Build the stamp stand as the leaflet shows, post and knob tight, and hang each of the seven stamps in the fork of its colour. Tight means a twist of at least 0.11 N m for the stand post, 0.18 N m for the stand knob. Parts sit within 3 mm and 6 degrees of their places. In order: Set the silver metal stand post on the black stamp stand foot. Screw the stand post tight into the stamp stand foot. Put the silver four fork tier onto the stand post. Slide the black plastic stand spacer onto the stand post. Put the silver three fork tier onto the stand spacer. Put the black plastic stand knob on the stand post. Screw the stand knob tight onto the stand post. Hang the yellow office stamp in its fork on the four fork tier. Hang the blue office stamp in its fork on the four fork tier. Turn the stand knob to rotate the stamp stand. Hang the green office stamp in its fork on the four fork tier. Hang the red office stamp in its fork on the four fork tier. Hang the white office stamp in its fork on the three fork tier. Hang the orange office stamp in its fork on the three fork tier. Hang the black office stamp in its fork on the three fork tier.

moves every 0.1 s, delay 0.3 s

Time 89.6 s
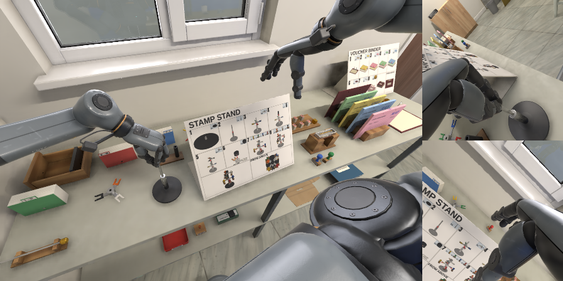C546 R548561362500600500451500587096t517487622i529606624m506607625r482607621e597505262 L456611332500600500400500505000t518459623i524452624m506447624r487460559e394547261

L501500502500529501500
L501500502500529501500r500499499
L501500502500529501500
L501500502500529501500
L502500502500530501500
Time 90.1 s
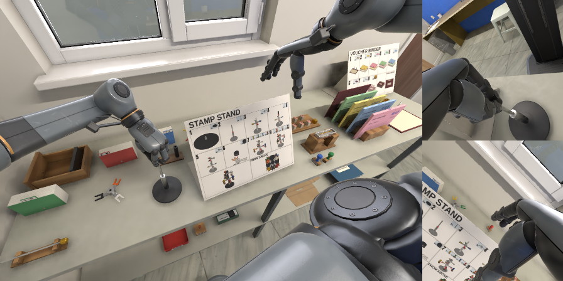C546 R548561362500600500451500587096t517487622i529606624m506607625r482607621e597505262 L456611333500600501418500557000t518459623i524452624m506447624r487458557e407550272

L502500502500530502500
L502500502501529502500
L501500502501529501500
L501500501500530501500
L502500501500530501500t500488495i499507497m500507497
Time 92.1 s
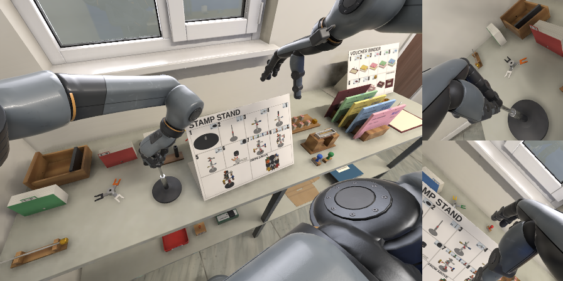C546 R548561362500600500451500587096t517487622i529606624m506607625r482607621e597505262 L457611334501600500596499528000t516458623i523454623m506450623r486457557e431529279

L500499499500529500500
L500499499500529500500
L500499499501529500500
L500499499501529500500t503490497i500504498m500502499
L500499500500529500500t503489496i500505498
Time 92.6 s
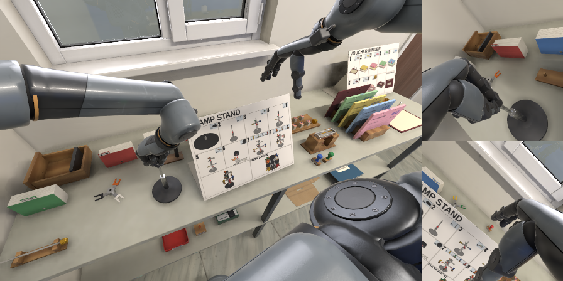C546 R548561362500600500451500587096t517487622i529606624m506607625r482607621e597505262 L458611334501600500596499472000t515458623i523454623m506452623r486457557e425521274

L499499500500529500500
L499499499501529500500t503490496i500504498e482492486
L500500499501528500500t503489496i500505498
L499499500500529500500
L499500500500529500500t502492498i500503499
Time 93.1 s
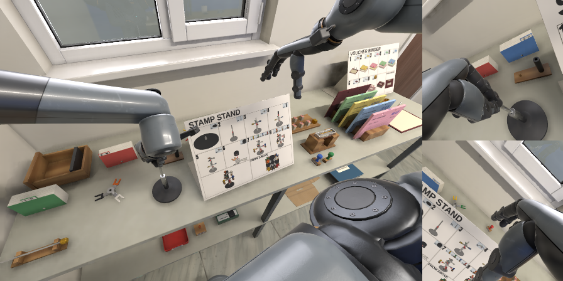C546 R548561362500600500451500587096t517487622i529606624m506607625r482607621e597505262 L458611333501600499570499429000t515457623i523454623m506452623r486457557e415516268

L499500499500529499500t502493498m500499500
L499500499500529499500t503492498m500500499
L499500500500529500500t502497499i500498500m500498501r500500501
L499501500499529500500t503489496i500504498m500502499r500501502
L499500501500524499500i499507498r500500501
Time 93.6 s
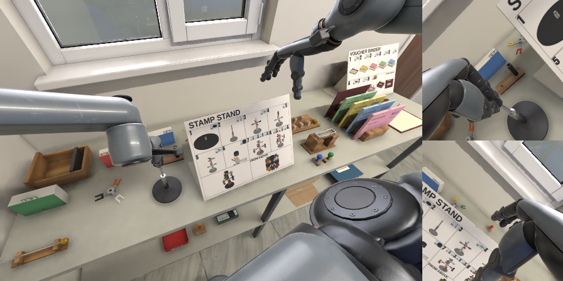C546 R548561362500600500451500587096t517487622i529606624m506607625r482607621e597505262 L458611333500600500516500401000t515457623i523453624m506453622r486457557e404515260

L499500501500518499500
L500500501500511499500r500499499
hold
Lr500500499
hold
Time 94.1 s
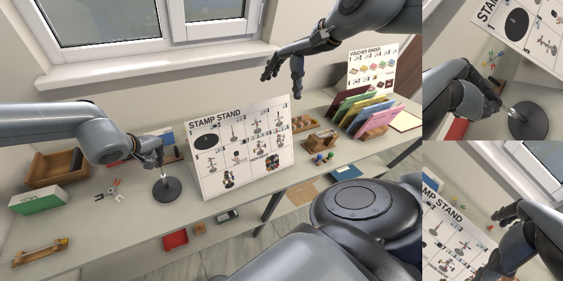C546 R548561362500600500451500587096t517487622i529606624m506607625r482607621e597505262 L458611332500600500469500405000t515457623i523454623m506453622r487458558e395520254

hold
Lt503494497i500502499m500498500r500501501
Lt502505500i501490502m500489502r500501505
Lt501516501i502483502m500482503r500502507
Lt501518502i502482502m500481503
Li502484501m500483502r500501505
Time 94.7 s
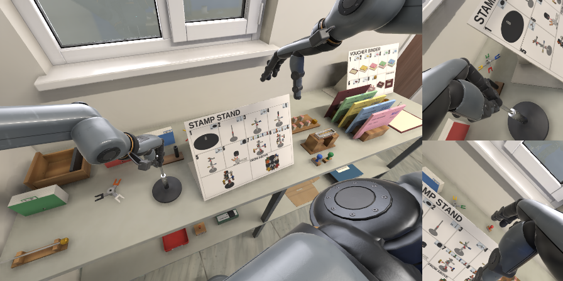C546 R548561362500600500451500587096t517487622i529606624m506607625r482607621e597505262 L458611332500600500465500406000t515456622i523453624m506453622r486457557e394522253

Li501485499m500487501r500500504
Lt500502500i501493499m500496500r500500503
Li500500499m500501500
Lm500504500
hold
